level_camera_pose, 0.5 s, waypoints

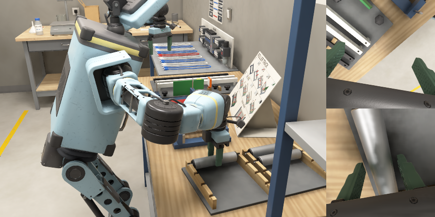R 167 635 989, -1 100 -1, 30 0 -96, 52. L -24 418 1696, 0 100 0, -78 0 -62, 110. Base. Camera 682, -1 41 91, 100 2 0
R542659497499600499530500404052 L494604674500600500422500438110 B500500500

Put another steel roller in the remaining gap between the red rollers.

R542661497500600500530500405026
